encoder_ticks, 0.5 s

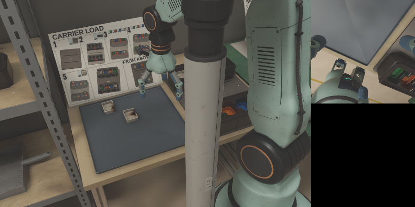R joints -17 4 118 -3 51 109, 364 105 186, 0 -1 -100, -1 -100 1, 118, tips 0 -67 147, 58 33 147, -58 34 147. Torso joints 280. Base. Camera -282 371 744, 70 -26 -67, -37 -93 -2
1860,2093,3389,2009,2630,3289,118,0,-67,147,58,33,147,-58,34,147,280,0,0,2048

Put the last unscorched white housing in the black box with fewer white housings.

1847,2096,3378,2013,2635,3299,118,0,-67,147,58,33,147,-58,33,147,280,0,0,2048
